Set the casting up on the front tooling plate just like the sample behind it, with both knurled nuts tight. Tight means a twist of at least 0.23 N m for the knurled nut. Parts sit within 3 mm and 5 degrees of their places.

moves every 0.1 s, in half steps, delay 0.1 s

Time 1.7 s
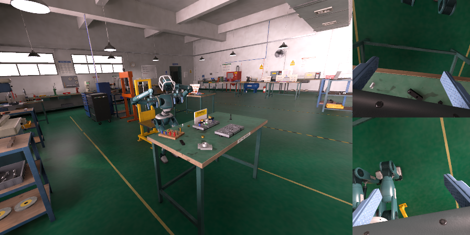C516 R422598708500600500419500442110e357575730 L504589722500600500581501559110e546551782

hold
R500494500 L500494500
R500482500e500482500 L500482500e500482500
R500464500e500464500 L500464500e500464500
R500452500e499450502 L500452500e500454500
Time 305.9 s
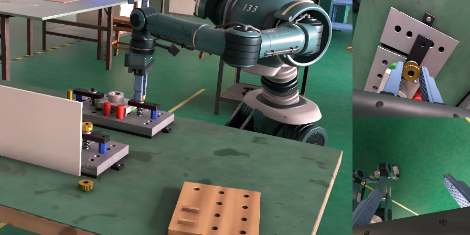C519 R473571750500600500455500590110e514551803 L485615618500600501472501404029e544565571

L499502498498524501500
L499500498500504500500
hold
hold
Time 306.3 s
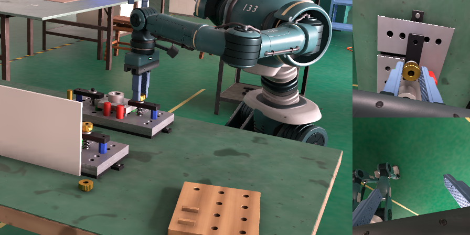C519 R473571750500600500455500590110e514551803 L485616618501600501454501411029e544565571

L499502498498456501514
L500502500497414499508
L502502499499394498500
L500500500500392500500
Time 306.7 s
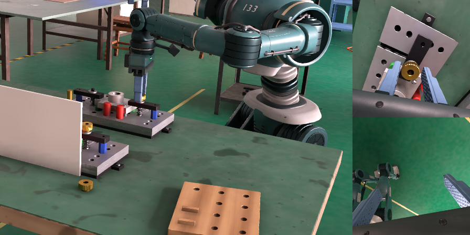C519 R473571750500600500455500590110e514551803 L485616618501600500492501400037e544565571

L500498500500394500500
L500498500500392500500e502492499
L501500502500392500500
L500500500500392500500
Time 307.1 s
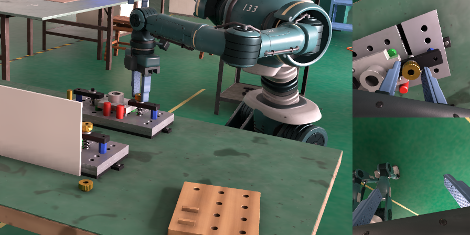C519 R473571750500600500455500590110e514551803 L485616617500600501565500424037e544565571

L500500500500394500500
L498500501500394500500
L498500501500394500500
L500500500500392500500
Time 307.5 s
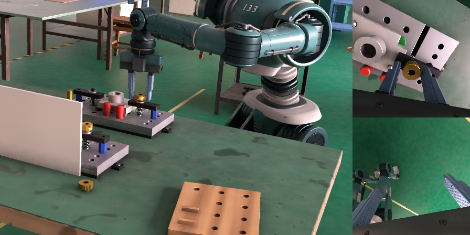C519 R473571750500600500455500590110e514551803 L485616618500600501600500491037e544564571

L500500500500392500500
L501500502500394500500
L501500502500392500500
L500500500500392500500e502492499
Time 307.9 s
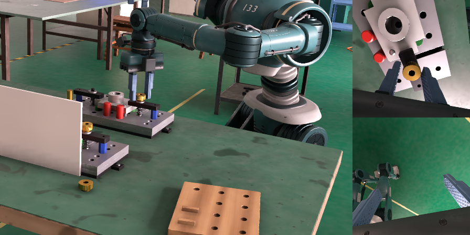C519 R473571750500600500455500590110e514551803 L485616618500600500577500564037e544564571

L499500498500394500500
L499500498500394500500
L502500499500392500500
L502500499500392500500
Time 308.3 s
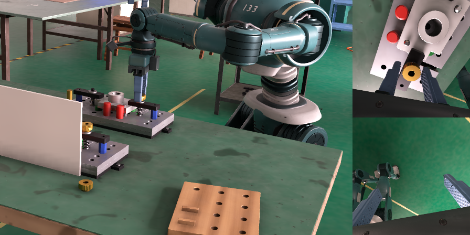C519 R473571750500600500455500590110e514551803 L485616618500600500510500599037e544563571

L500500500500392500500
L500500500500392500500
L500500500500392500500
L500500500500392500500
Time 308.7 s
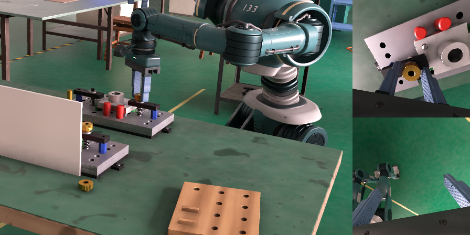C519 R473571750500600500455500590110e514551803 L485616618500600500437500577037e544563571

L498500501502392499500e500494500
L498500501502408499463
L500498500499482498500
L500500500499558498500
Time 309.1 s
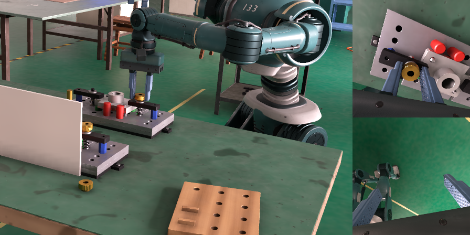C519 R473571750500600500455500590110e514551803 L485616618500600500402500521030e544563571

L500500500500598500500
L500500500501608502500
L500500500500608500500
L500500500500608500500
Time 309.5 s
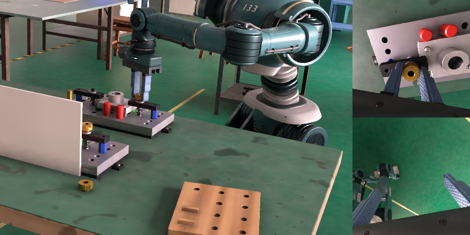C519 R473571750500600500455500590110e514551803 L485616618500600500438500578029e544563571

L500500500500606500500
L499500498500606500500
L499500498498606501500
L499500498499608503500
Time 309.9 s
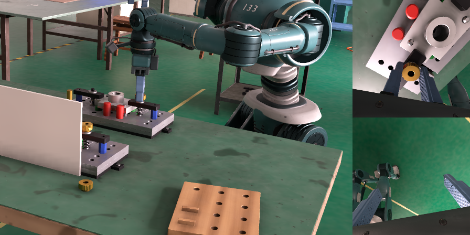C519 R473571750500600500455500590110e514551803 L485616618501600501510499599029e544564571

L501500497499608503500
L501500497498608501500
L499500498498608501500
L499500498498608501500
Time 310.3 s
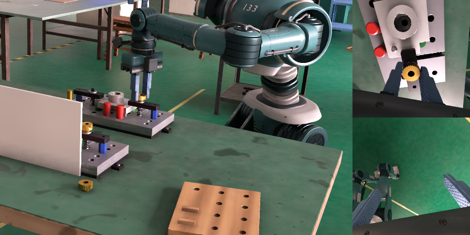C519 R473571750500600500455500590110e514551803 L485616618500600501578500563029e544564571

L499500498500608500500
L499500498500608500500e502494499
L499500498499606503500
L499500498499608503500
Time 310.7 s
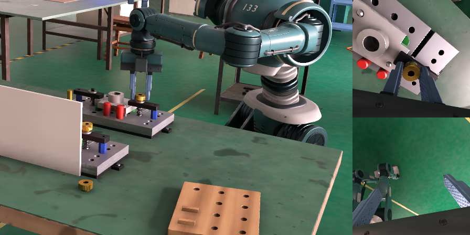C519 R473571750500600500455500590110e514551803 L485616618500600501600500490029e544564571

L499500498498606501500
L499500498500606500500
L497500499500608500500
L497500499500606500500
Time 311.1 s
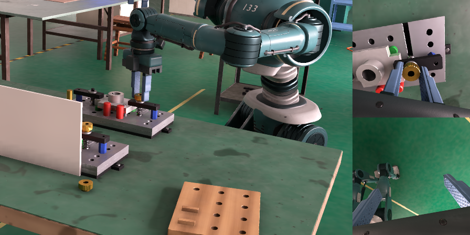C519 R473571750500600500455500590110e514551803 L485616618501600501564500423029e544564571

L498500501499608503500
L500500500499608503500
L498500501500608500500
L498500501500602500500
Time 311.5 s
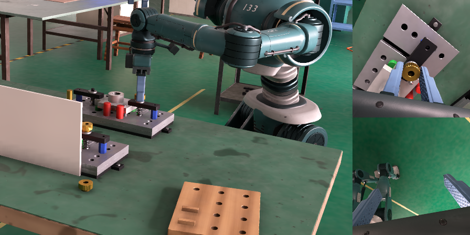C519 R473571750500600500455500590110e514551803 L485616618500600501492501400029e544565571

L498500501500564500500
L498500501500524500500
hold
hold
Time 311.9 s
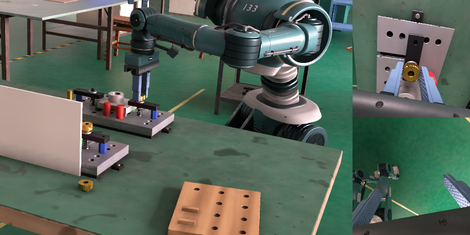C519 R473571750500600500455500590110e514551803 L485616618501600500455501411029e544565571

L498500501500456500514
L498500501500414500508
L498500501500392500500
L501500502500392500500e501494502
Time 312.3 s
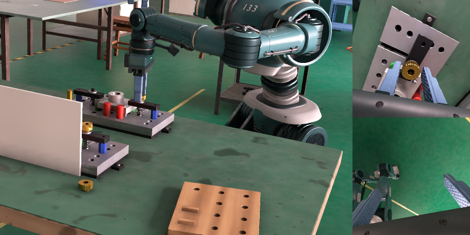C519 R473571750500600500455500590110e514551803 L485616618501600501492501400037e543565571

L500500500500392500500
L502500499500394500500
L499500498500394500500
L500500500500394500500
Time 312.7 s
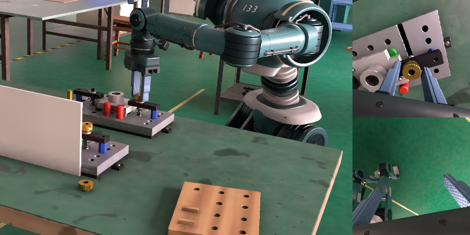C519 R473571750500600500455500590110e514551803 L485616618500600501565500424037e544564571

L500500500500394500500
L500500500500394500500
L500500500500394500500
L500500500500394500500e502492499
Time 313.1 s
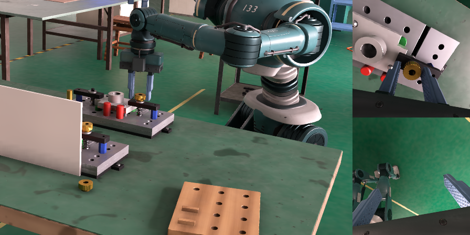C519 R473571750500600500455500590110e514551803 L485616618500600500600500492037e544565571

L500500500500394500500
L500498500500392500500
L500500500500392500500
L500500500500392500500
